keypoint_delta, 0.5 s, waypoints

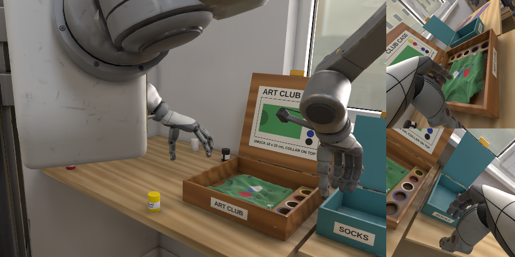R 306 294 666, 0 100 0, 75 0 66, 49, tips 13 18 134, 25 84 135, 7 83 135, -11 84 131. L -1 328 971, 20 97 10, -98 20 5, 96, tips 9 5 134, 25 -106 136, 6 -107 136, -11 -108 131. Base. Camera 471, 1 25 97, 100 -2 0

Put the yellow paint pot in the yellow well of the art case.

R500500500496499497503499503t500500500i500500500m500500500r500500500 L460508471546492506468505481t504480500i500520500m500521500r500521500 B500500500
